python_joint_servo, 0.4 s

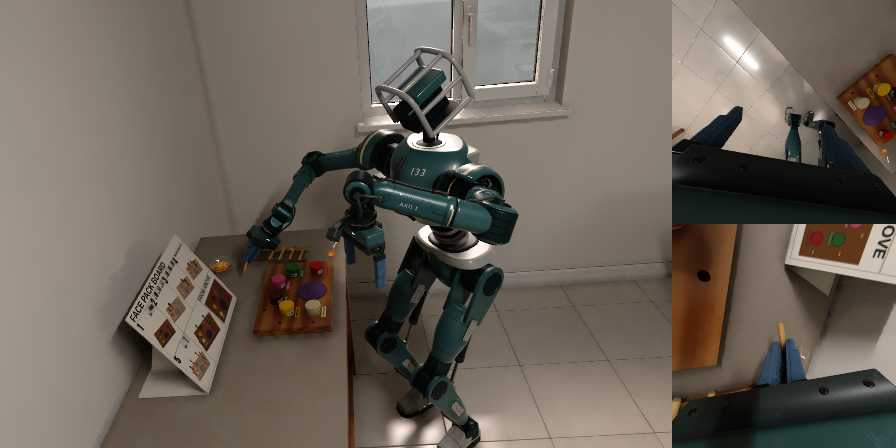R joints 51 66 -70 108 -151 60 -35, 540 -361 79, 67 -18 -72, 74 9 66, 8. L joints 116 52 -93 88 106 -108 39, 470 299 351, 0 0 -100, 0 -100 0, 110. Torso joints 376. Base. Camera 990 1153 1017, -42 -78 -47, -85 51 -9
right.servo_j([0.898, 1.145, -1.216, 1.887, -2.634, 1.053, -0.610])
right.gripper.move(0.008)
left.servo_j([2.029, 0.907, -1.624, 1.544, 1.852, -1.884, 0.673])
left.gripper.move(0.110)
torso.move(0.376)
base.move(0.000, 0.000, 0.000)

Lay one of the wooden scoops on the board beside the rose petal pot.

right.servo_j([1.093, 0.839, -1.380, 1.863, -2.620, 1.658, -0.890])
right.gripper.move(0.000)
